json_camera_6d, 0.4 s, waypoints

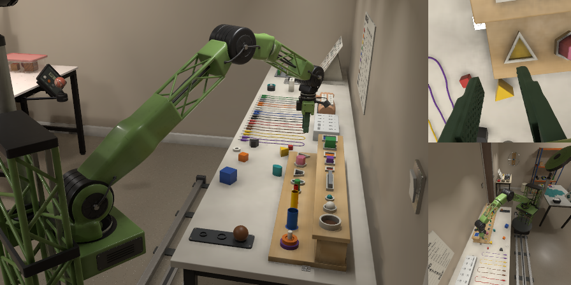R 390 -52 1941, 0 93 38, -10 38 -92, 38. Base. Camera 826, 0 -92 -38
{"arm": {"position": [0.390, -0.052, 1.941], "rotation": [0.995, 0.036, -0.090, -0.097, 0.377, -0.921], "gripper": 0.038}, "base": [0.000, 0.000, 0.000]}

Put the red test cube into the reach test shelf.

{"arm": {"position": [0.348, -0.004, 2.057], "rotation": [1.000, 0.004, -0.010, -0.010, 0.380, -0.925], "gripper": 0.035}, "base": [0.000, 0.000, 0.000]}
